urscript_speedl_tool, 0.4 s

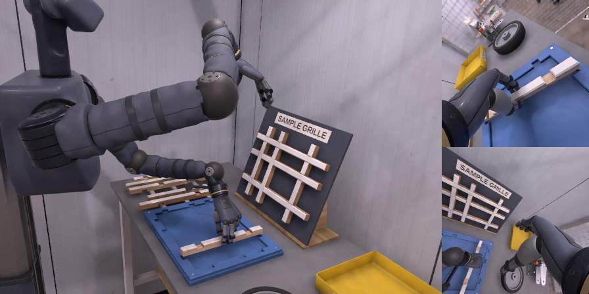R 83 220 1035, 0 100 0, 97 0 26, 96, tips 15 -12 123, 21 106 124, 4 106 125, -13 107 122, -28 104 102. L 30 673 1027, 0 100 -1, -48 1 88, 17, tips 15 -31 124, 24 -63 125, 6 -63 125, -10 -43 55, -22 -42 51. Camera 712, 1 33 95, 100 -3 0

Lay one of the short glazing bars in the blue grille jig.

speedl(in_tool([0.000, 0.000, 0.000, 0.00, 0.00, 0.00]), a=5) # right
rq_move(0) # right
set_thumb([0.000, 0.000, 0.000]) # right
set_index([0.000, 0.000, 0.000]) # right
set_middle([0.000, 0.000, 0.000]) # right
set_ring([0.000, 0.000, 0.000]) # right
set_little([0.000, 0.000, 0.000]) # right
speedl(in_tool([-0.003, 0.002, 0.031, -0.01, 0.01, 0.00]), a=5) # left
rq_move(250) # left
set_thumb([0.000, 0.000, 0.000]) # left
set_index([0.000, 0.000, 0.000]) # left
set_middle([0.000, 0.000, 0.000]) # left
set_ring([0.000, 0.000, 0.000]) # left
set_little([0.000, 0.000, 0.000]) # left
